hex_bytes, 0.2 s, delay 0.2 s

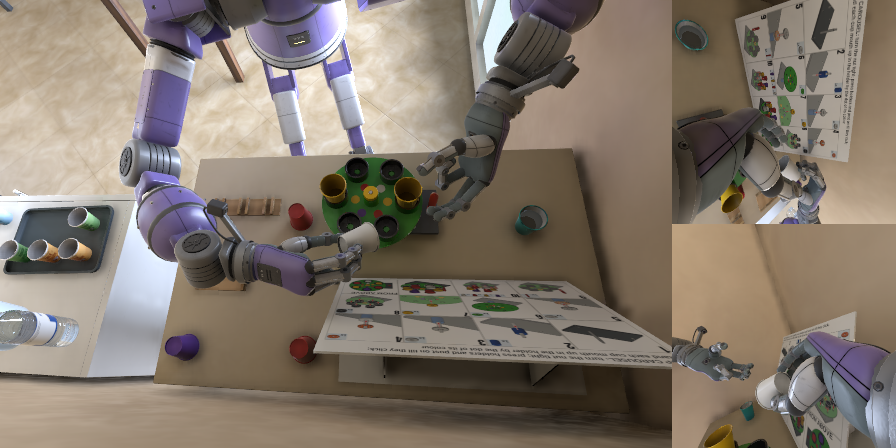R -52 525 172, 82 40 41, 56 -45 -69, 32, tips 14 22 124, 24 69 125, 6 67 125, -10 41 63. L 77 471 231, -85 0 -53, -26 -87 42, 65, tips 15 -7 124, 23 -87 126, 6 -87 125, -10 -40 66. Camera 721, -12 92 37, 99 13 0

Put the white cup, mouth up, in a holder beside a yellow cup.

8E58D79077889937EFB608008008008008008008008008008008008008008007FF800800800521800800800800800800800800800800800800
